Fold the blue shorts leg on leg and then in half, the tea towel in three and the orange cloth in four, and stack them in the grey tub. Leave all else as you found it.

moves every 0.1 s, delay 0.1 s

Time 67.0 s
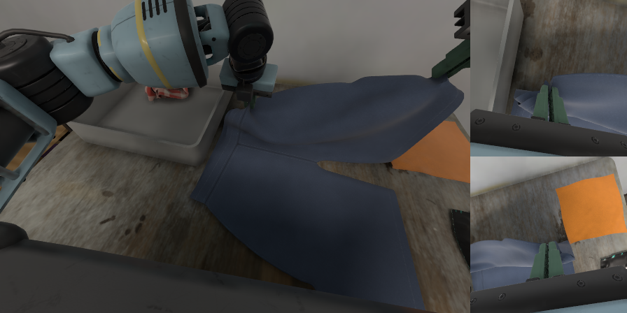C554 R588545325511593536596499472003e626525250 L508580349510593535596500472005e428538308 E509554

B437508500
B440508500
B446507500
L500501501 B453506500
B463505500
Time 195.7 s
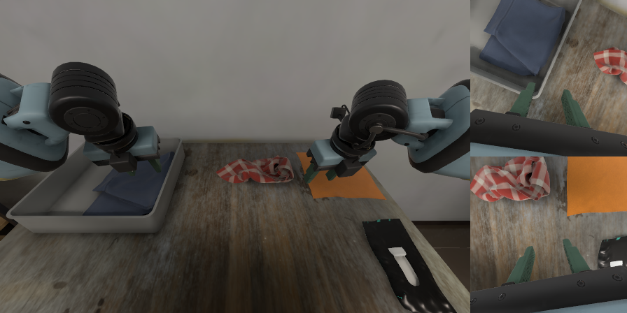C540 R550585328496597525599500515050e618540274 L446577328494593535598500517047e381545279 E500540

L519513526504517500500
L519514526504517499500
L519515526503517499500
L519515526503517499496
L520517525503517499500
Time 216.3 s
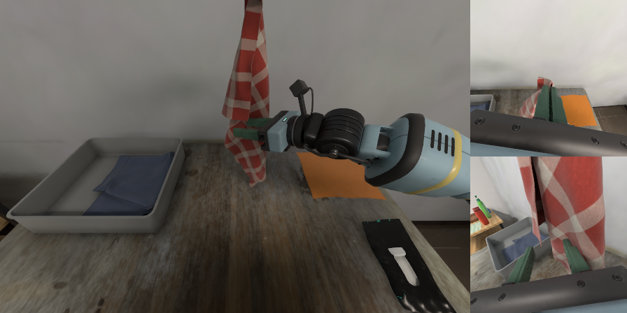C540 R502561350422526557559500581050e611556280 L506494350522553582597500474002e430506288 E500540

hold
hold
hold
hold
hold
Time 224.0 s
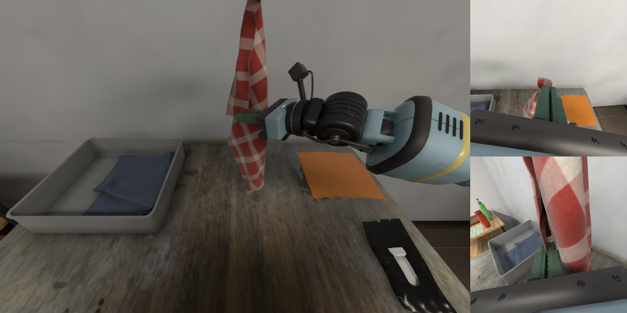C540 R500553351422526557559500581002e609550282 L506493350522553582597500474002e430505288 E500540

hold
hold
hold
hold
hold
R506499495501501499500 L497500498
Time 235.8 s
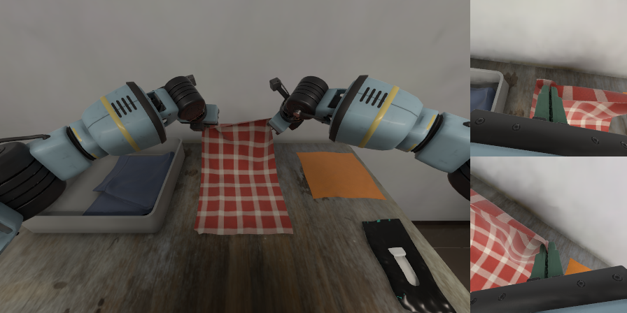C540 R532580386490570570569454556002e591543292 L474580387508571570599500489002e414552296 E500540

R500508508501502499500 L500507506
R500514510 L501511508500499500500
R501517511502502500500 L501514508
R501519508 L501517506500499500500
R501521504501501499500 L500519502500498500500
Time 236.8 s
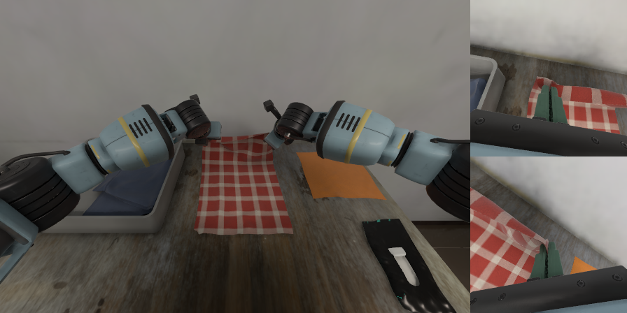C540 R533596387496571570567449555002e588550293 L475595386504572569600500494002e416559296 E500540

R500514485498497495500 L500515484497498500500e494505498
R500514485499497495500 L500515485498498500500e494504498
R500515485499497495500 L500516484498498500500
R500515484498497495500 L500515483498498500500
R501514484498496495500 L500515483498498500500
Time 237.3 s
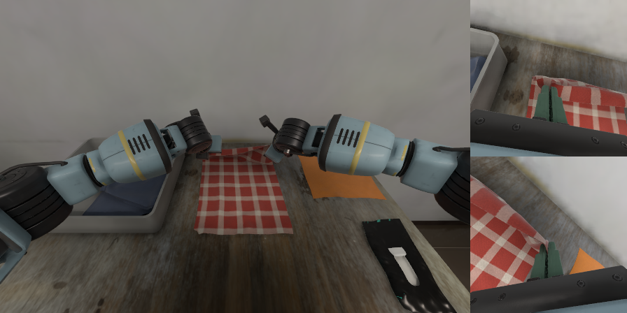C540 R533604379499573568558445560002e591551292 L475603377502575566600500497002e413562294 E500540

R501514484498496495500 L500515484498499500500
R500514484498496495500e503494499 L500516484498499500500
R500514484498496496500e502489500 L500515484498499500500
R500514485498496496500 L500515484498500500500
R501515484497496496500 L500515484498500500500
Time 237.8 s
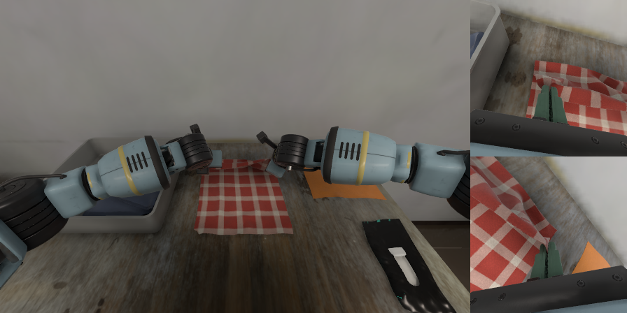C540 R533611371500575566550443565002e593550291 L475610369501577564600500499002e410567292 E500540

R501515484497496496500 L500514484498500500500
R500514484498496497500e503497499 L500515484497500500500
R500514484498496497500e501492500 L500516485497500500500
R500514485497496497500e500494500 L500517485497500500500
R500514486496497497500 L500517486497500500500
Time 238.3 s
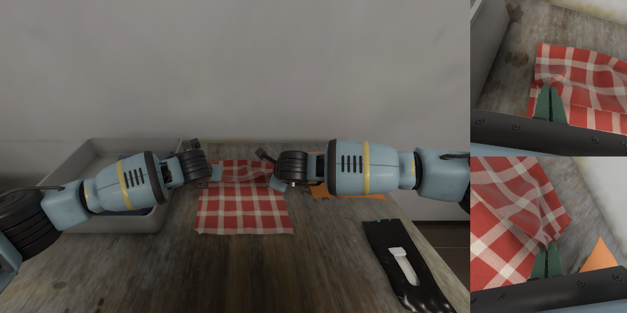C540 R533619362501578562540443571002e595549290 L475619360501580560600500499002e407571290 E500540

R499512489496498498500 L500514489497500500500
R500508493498498499500 L500510492
R500503497499499500500 L500505496499499500500
R500501499
hold
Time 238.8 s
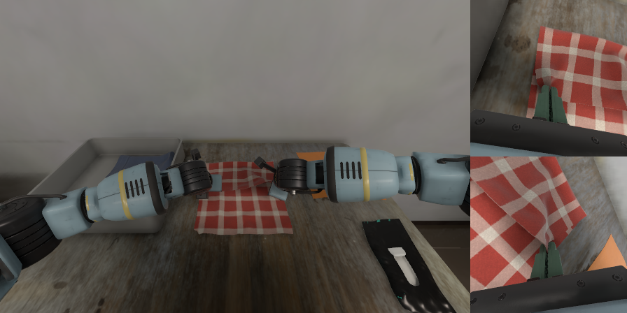C540 R533624358501581559537445575002e595550290 L475625356501582557600500499002e406575288 E500540

R500500500
hold
R502500500 L501500501
R503501501500500500514 L503501501500500500514
R504501501500500500505 L503502500500500500505
R505501500 L502502500
R504500499500500500497 L500502500500500500504
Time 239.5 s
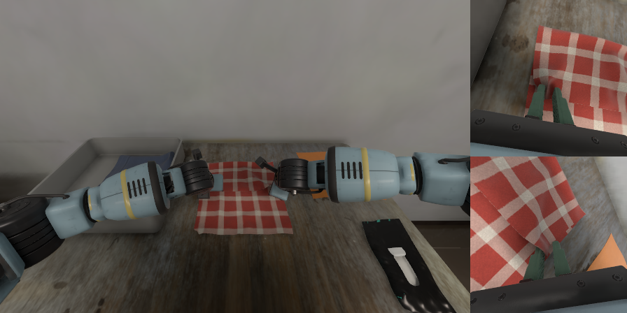C540 R534624358501581559537445575015e595550290 L475625356501582557600500499008e407575288 E500540

R502499499500500500514 L499501500500500500516e499497501
L497501500
R499499499 L496500501500500500508
R500499497 L496500500
R500499494 L497500500500500500505
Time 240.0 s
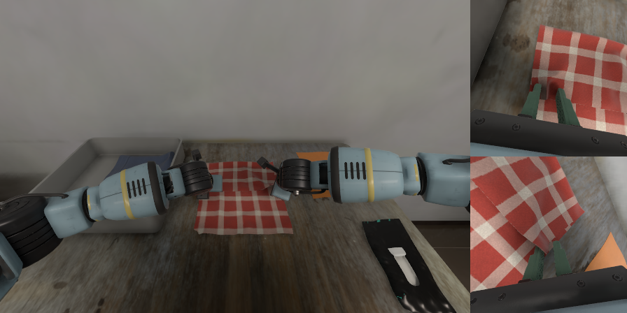C540 R535624357501581559537445575018e596549289 L475626356501582557600500500028e406574288 E500540

R501500493499500500500 L497500500
R501501492499500500505 L497500500500500500504
R500501491499500500500 L497500500
R500501491498500500500 L497500500500500500504
R501499491498500500500 L498499500
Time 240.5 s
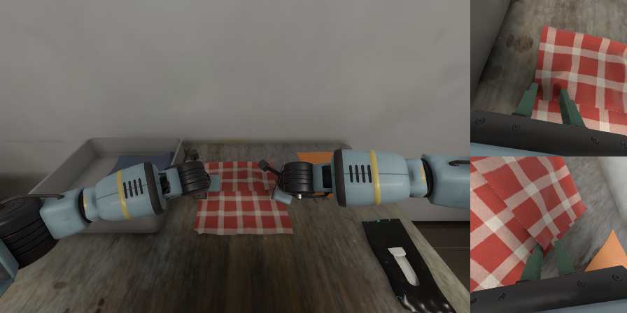C540 R535624353501582558537446576023e598549289 L473626356501582557600500499037e405574288 E500540

R501498492498500500500 L499497500
R500496493498501500500 L499494501499500500500
R499494495498501501504 L499493501498500500503
R499493497498501501500 L500492501498500500500
R499492499499501501500 L500492501498500500500
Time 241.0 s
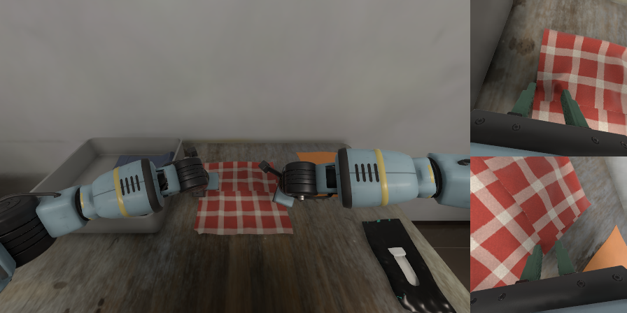C540 R535622350501583555538449577023e600548288 L472624356501582557600500499044e404573288 E500540

R499492499499502501500 L501492501498500500500
R500492499499502501503 L500492502498500500500
R500493499 L500493501
R500495500 L500495501499500501500
hold
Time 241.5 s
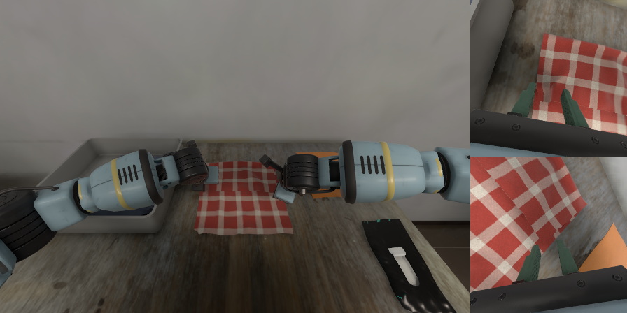C540 R535618349501585553541451577030e600545288 L472620357501584554600499499044e405571289 E500540

R500499500500501500500
hold
hold
R499498503499503502505 L500498501499500499504
R499496505498507504504 L501495503498500499500
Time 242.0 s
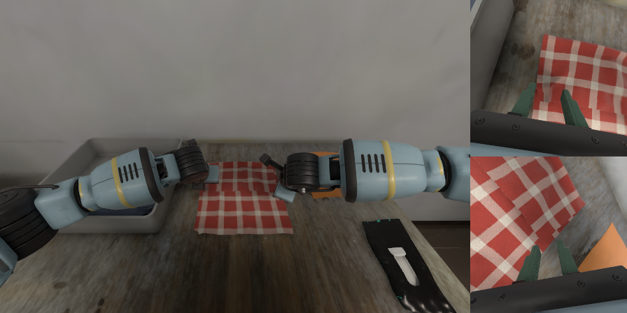C540 R535617349501585553542451577030e600545288 L472619357500585553600500499044e405570289 E500540

R499494507497511505500 L500493505497500500500
R498493509496514506500 L501492505496500501500
R498492510496516507500 L501491506496500500500
R498492510497516507504 L500491506496500500500
R498492509497515507500 L500491506496500500503
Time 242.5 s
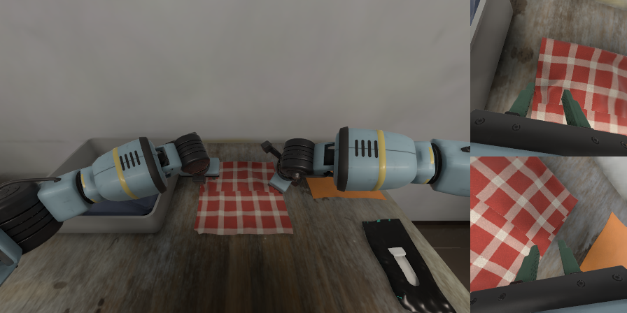C540 R534614353503588548562460568034e597545289 L473615359500588548600500499048e408568291 E500540

R498492509496515507500 L501491505496500500500e506490505
R498492509496516507500 L501491505496500500496
R498491510497516507505 L500491506496500500497
R498491510497515507500 L500491506496500500500
R498492510496515507500 L501491505496500500500
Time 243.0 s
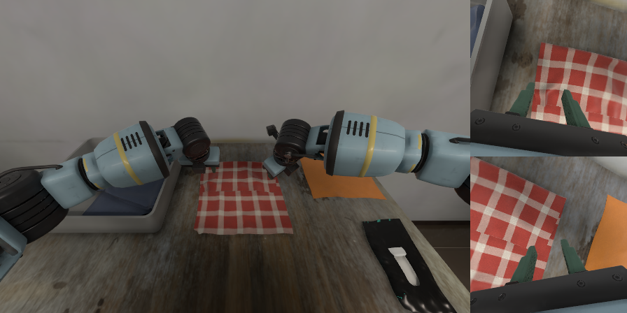C540 R533609358505591541584474548043e592545291 L473610362500591541600500499048e411563293 E500540

R497492510496515506500 L501491506496500500500
R498492510497515506504 L500491506496500500500
R498492509497515507500 L500491505496500500500
R498492509496516507500 L500491506496500500504
R497491509496516507500 L501491506496500500500
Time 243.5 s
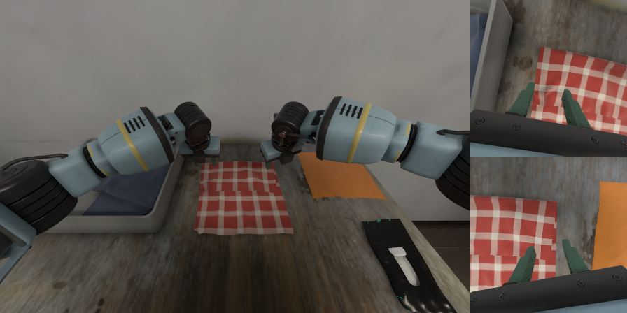C540 R532605363503594534596488524047e587545293 L473605365500594534600500499048e416560295 E500540

R497492509497515507503 L501491505496500500500
R499493508498512505500 L500493504497500500497
R499495505498508503500 L501495503498500500500
R499497503499504502500 L500497502
hold
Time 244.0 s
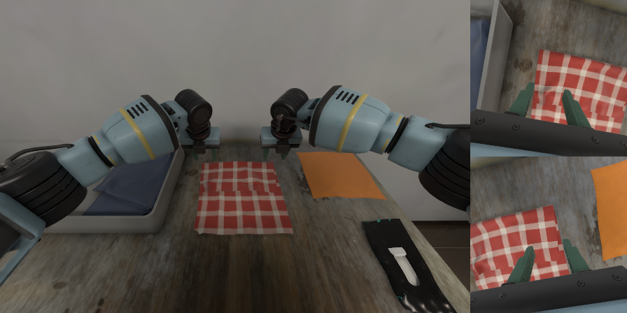C540 R531601368501596527600499500050e582544295 L473601368500596528600500499049e420557297 E500540

hold
hold
hold
B504500500
B517500500
B531500499
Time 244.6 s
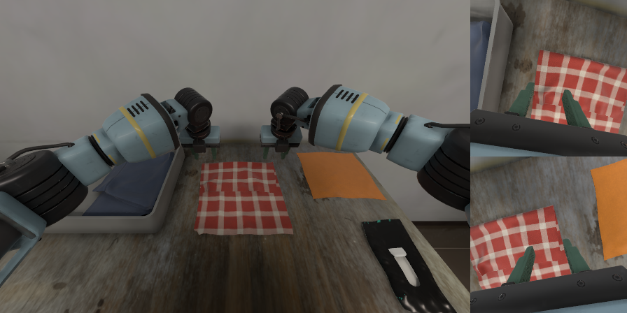C540 R531601368500596528600500499050e582545295 L473601368500596528600500499049e421556297 E500540

L500504504499500500500 B540500499
B538500499
B526500500
hold
hold
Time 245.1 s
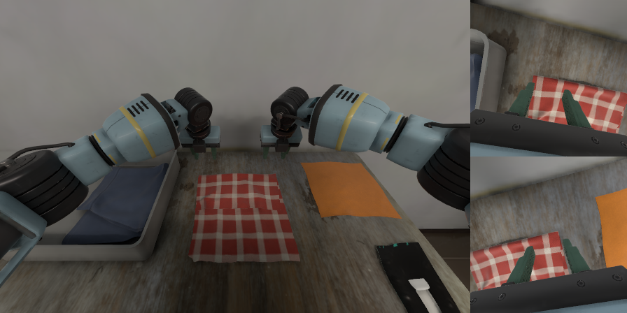C540 R531601367500596527600500499050e582544293 L473602367500596527600500499049e421556295 E500540

hold
hold
hold
hold
hold
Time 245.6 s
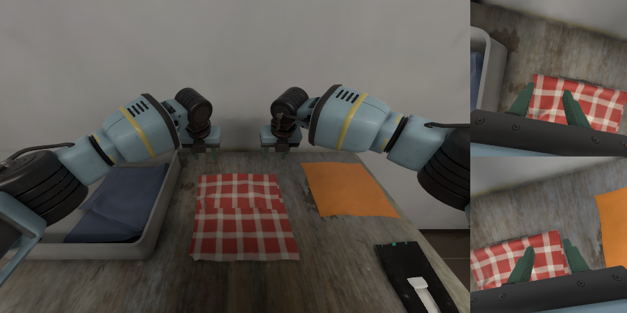C540 R531601368500596527600500499050e582544294 L473601368500596527600500499049e421556296 E500540

R499503501499500500500 L500503500499500500500
R498508502498500500503 L499508502498500500503
R497512503497500500500 L499512503497500500500
R497514504497500500495 L499513503497500500495
R497515504497500500500 L499514503497500500500
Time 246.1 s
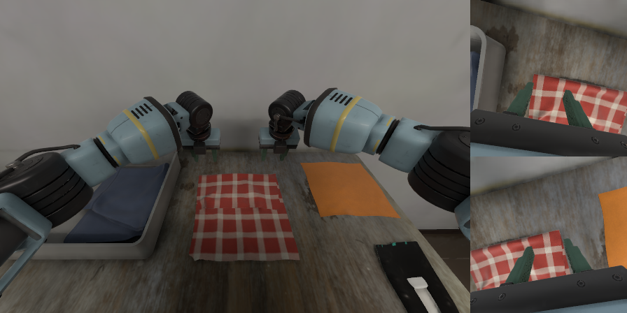C540 R530604369500597524600500499053e579546295 L473605369501597524600500499052e422557297 E500540

R497516504497500500497 L499515503497500501500
R497516504498500500500 L500516503497500501500
R498516504498500500500 L500516502498500500500
R498515503498500500500 L499516502498500500500
R498515502498500500500 L499515502499500500503
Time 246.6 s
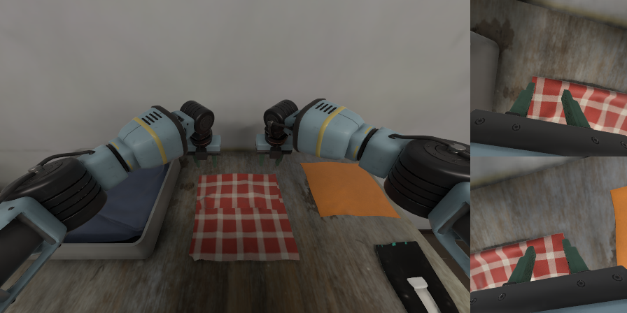C540 R529612371500598520600500499047e572551297 L473612370500598520600500499048e427560297 E500540

R498516502499500500503 L500515502499500500500
R499516502499500500500 L500516501499500500496
R499517500499500500496 L500516501
R499517500 L499516500
R500516500 L500516500
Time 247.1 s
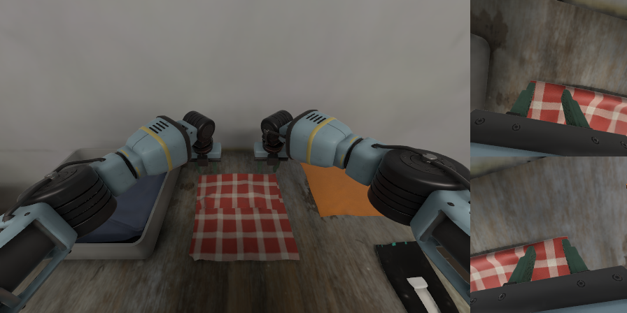C540 R528622372500599517600500499046e567556297 L473622371500598518600500499047e431564296 E500540

R500515499 L500516500
R500512500 L500512500
R500508500 L500508500
R500504500 L500504500
L500504500
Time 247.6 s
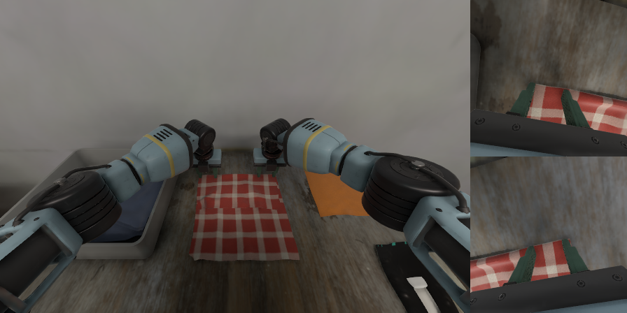C540 R528627372500598517600500499046e566559297 L473627371500598518600500499047e432567296 E500540

R500504500500500500500
hold
hold
R500504500500500500490 L500504500499500500490
R500504500500500500490 L500504500499500500490
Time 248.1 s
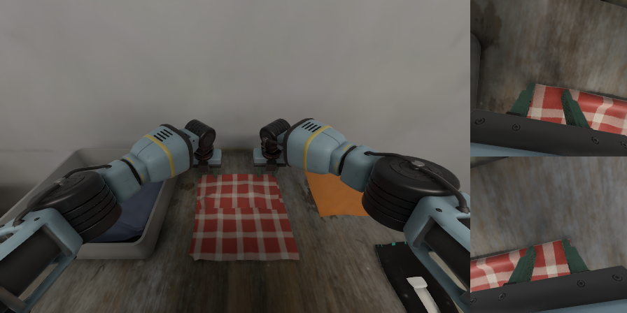C540 R528627372501598518600499499045e566559297 L473627371500598518600501499047e432567296 E500540

R500504500499500501490 L500504500500500500490
R500504500499500501490 L500504500500500499490
R500504500500500500490
L500504500500499500497
R501504500500500500497
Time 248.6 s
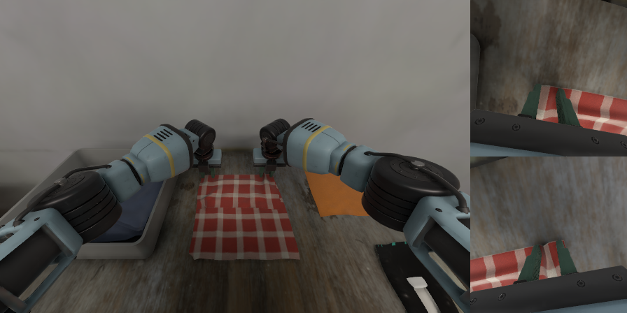C540 R528627372501598518600500499027e566559297 L473627371500598518600500499024e432567296 E500540

L500504500499500500500
hold
hold
hold
R501504500499500500490 L499504500500500500490
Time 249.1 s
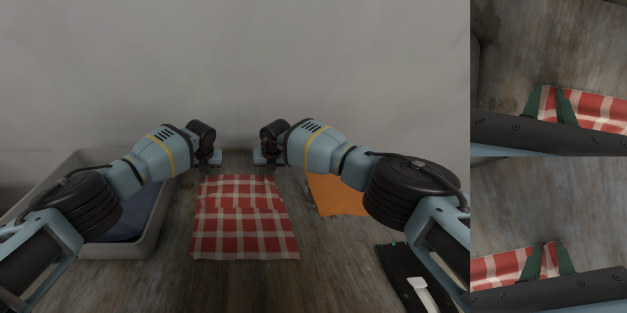C540 R528627372500598518600500499024e566559297 L473627371499598517600501499024e433567296 E500540

R501504500499500500490 L499504500500500500490
R501504500500500500492 L499504500500500500490
R500504500500500500493 L500504500500500499493
R500504500500500500494 L500504500499500499495
L500504500499500500500
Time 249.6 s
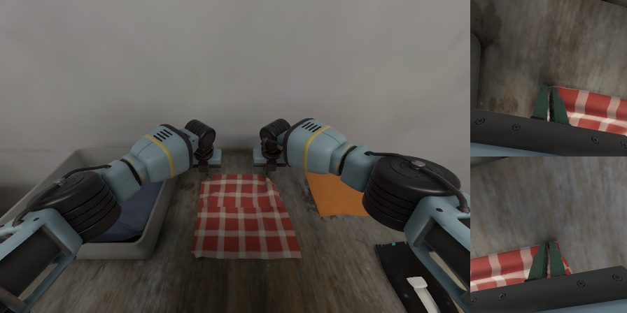C540 R528627372500598518600500500006e566559297 L472627371500598518600500499002e432567296 E500540

hold
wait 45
R500503500 L501502500
R500501501 L501499500
R498499501 L500496501
R496497500 L500493501500499500513
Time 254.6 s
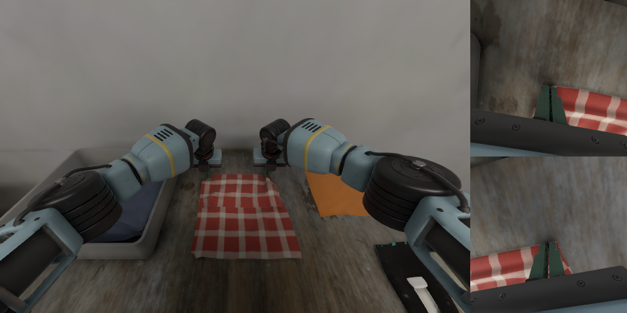C540 R528627372500598518600500500005e566559297 L473627371500599517600501499002e432567296 E500540

R494496500 L501493500
R493498500 L503495499500500500522
R492500500 L505497499
R492500500 L505498499500500500511
R494500500 L504499500
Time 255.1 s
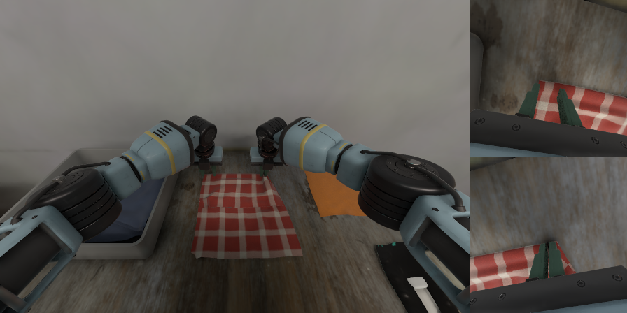C540 R525626372500598518600500500005e563559297 L474624371500599517600501499032e433566296 E500540

R497500500 L502500500
R498500500
hold
hold
hold
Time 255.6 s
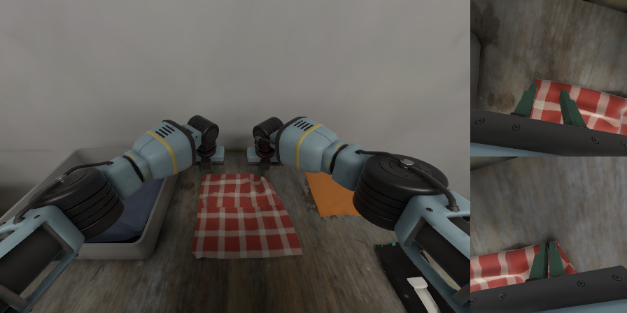C540 R523626372500598518600500500005e561559297 L475624370499599517600501500040e433565296 E500540

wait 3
L502501501500500500503
L503502502500500500497
L503504503
L503506503
L502508502
L501508500
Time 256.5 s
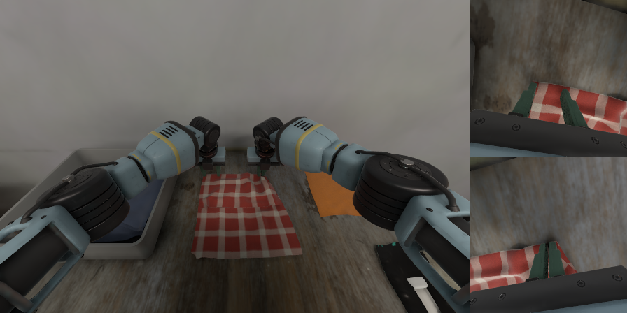C540 R523626372500598518600500500005e561559297 L476626371499599517600501500043e437566296 E500540

L500506500500500500504
L500505500
R500501500
hold
hold
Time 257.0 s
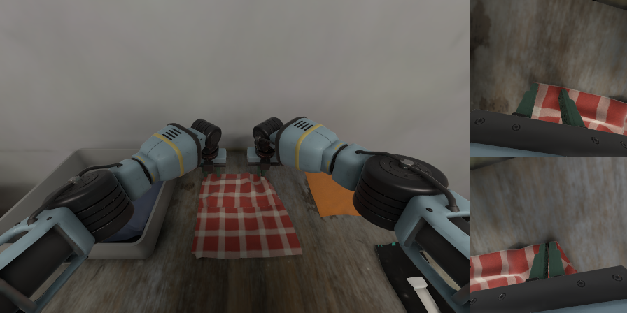C540 R523626372500598518600500500005e561559297 L476627372499598517600501500037e438566296 E500540

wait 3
L500505500500500499490
L500505500500500499490
L499505499500500500493
hold
hold
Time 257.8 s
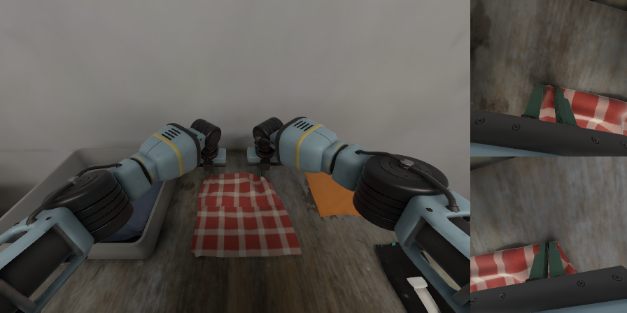C540 R523626372500598518600500500005e562559297 L476627372499598518600501499021e438566296 E500540

hold
L500505500499500499490
L500505499499500499490
L501505499500500500494
L500505499500500500495
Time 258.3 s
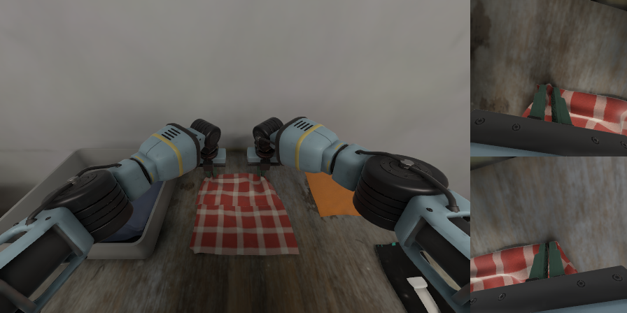C540 R523626372500598518600500500005e562559297 L476627372500598518600500499011e438566296 E500540

hold
hold
hold
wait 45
R500497500 L499501499500500500500e497497502
R499493499501500500500 L499495498501500500500
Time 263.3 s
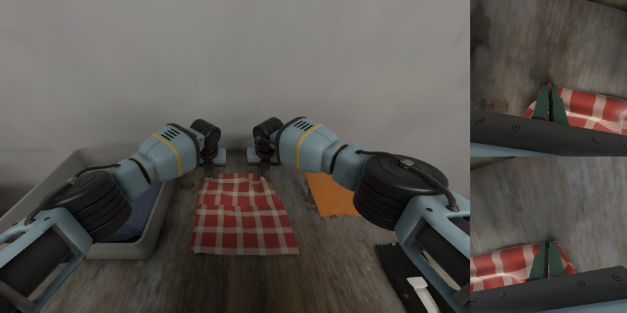C540 R523626372500598518600500500005e562559297 L476627372500598518600500499004e437567296 E500540

R500489499503500500500 L499488497502500500500
R501486498504500500500 L500482496504500500495
R501484496505500500500 L501479495505500500500
R501483494506500500500 L500480495505500500500
R501482494506500500500 L500480494505500500500
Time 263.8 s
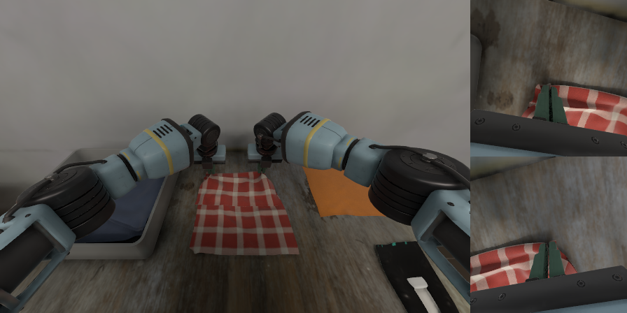C540 R523620370500597523600500500004e569555297 L476620370500597524600500499002e429564296 E500540

R501482493506500500500 L500481493506500500500
R500482492506501500500 L500482492507500500500
R500482491507500500500 L500483491507500500500
R500483490507500500500 L501483490507500500500
R501484489507500501500 L501483489507500500500e484494498
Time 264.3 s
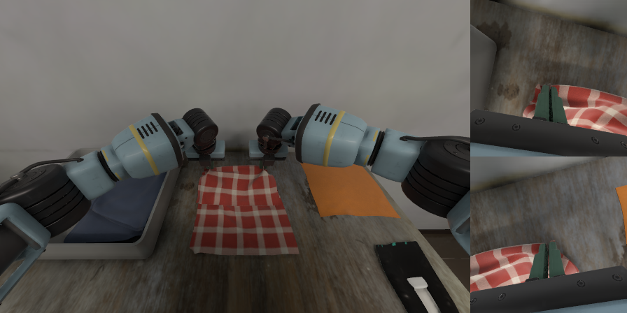C540 R523610366501593536600499500005e579549295 L477610366500594535600500499002e419563295 E500540

R501484488507500501500 L501484488507500500500e484493497
R501485487507500500500 L501485487508500500500
R500486486508500500500 L501486486508500500500
R501488485508500500500 L501488486507500500500
R501488484507500500500 L501488485507500500500
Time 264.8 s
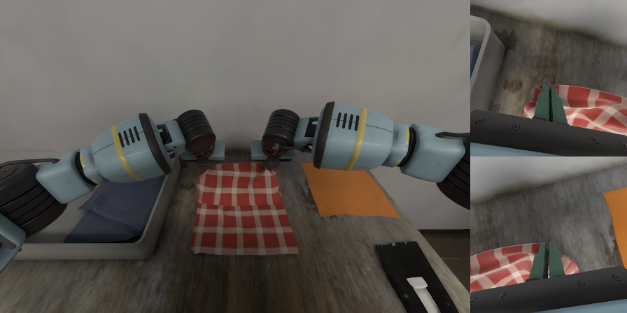C540 R523602360500587549600500500005e589544293 L477601359500587549600500499002e410560294 E500540

R500489484507500500500 L500489485507500500500
R500492487506500500500 L500492487506500500500
R500495491504500500500 L500496491504500500500
R501498496 L501498496
hold
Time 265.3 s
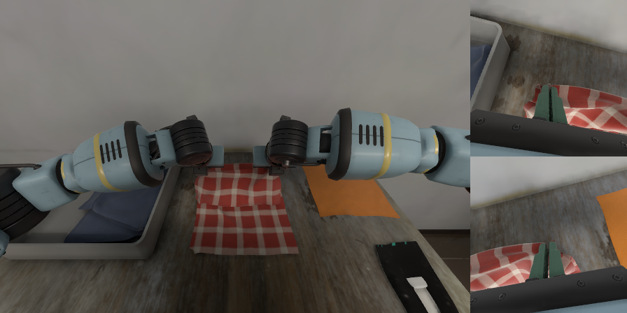C540 R523596352500581559600500500005e594542290 L477596352500581559600500499002e406560292 E500540

hold
hold
R500500499503500499500 L500500499503500500500
R500499498507500499500 L500500498507500500500
R500499497510500500500 L500500497511500500500
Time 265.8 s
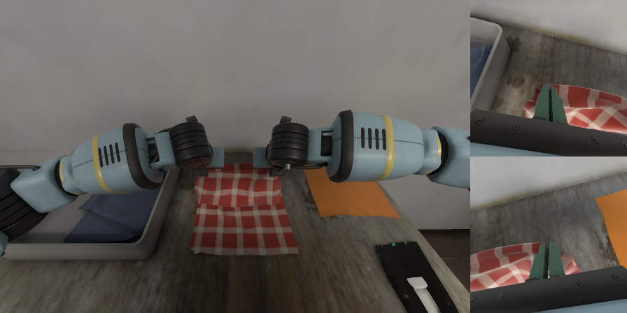C540 R524596352500580560600500500005e594542290 L477596352500580560600500499002e405561292 E500540

R500499497513500500500 L500498497513500500500e494503497
R501498497514500500500 L501498496514500500500
R501498497514501500500 L501497496514500500500
R501498497514501500500 L500498496514499500500
R500498496514500500500 L500498497514499500500
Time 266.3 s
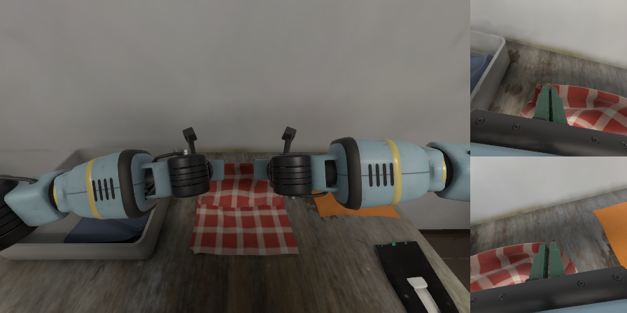C540 R524595350501562578600500499005e597545289 L478595350500562579600500499002e402563290 E500540

R501497496514500500500 L500499496514500500500
R500497496514500500500e499503501 L500497496513500500500e498505498
R499499496511500500500e492487504 L501498497511500500500
R499498498507500500500e488474505 L501498498508500500500
R501498500504500500500e491478503
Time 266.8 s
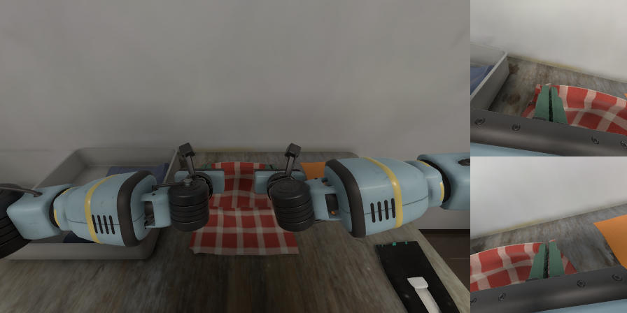C540 R524594348501542591600500499005e596545290 L478593348500542591600500500002e401567289 E500540

Re496491501 L500500499
hold
hold
hold
B492500500
B478500500
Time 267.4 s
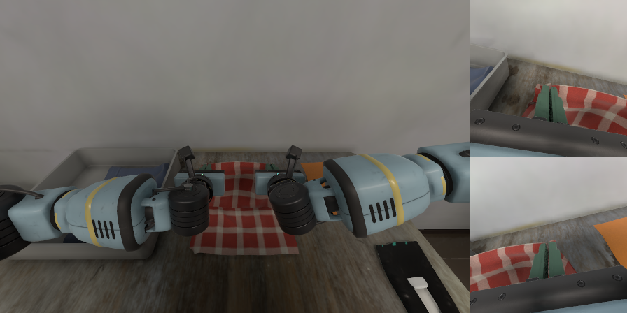C540 R524593348501540591600500499005e594540290 L478593348500541591600500500002e401567288 E500540

B464500501
B458500501
B462500500
B476500500
hold
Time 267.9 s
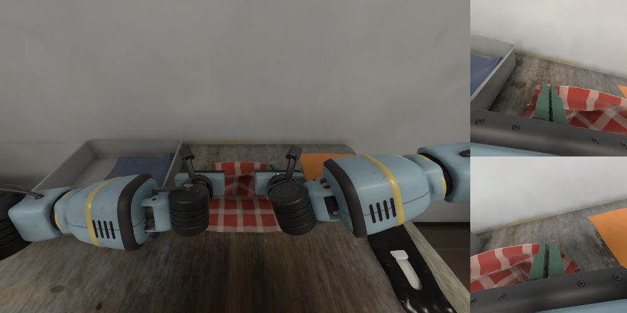C540 R524593348501540592600500499005e594540289 L478593348500540591600500500002e401567288 E500540

hold
hold
hold
hold
hold
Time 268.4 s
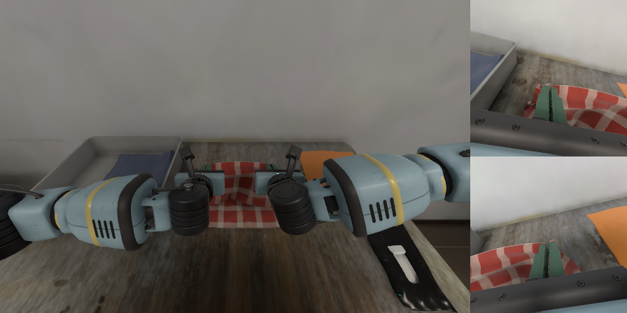C540 R524594348501541591600500499005e594540290 L478594348500541591600500500002e401567288 E500540

hold
hold
hold
hold
hold
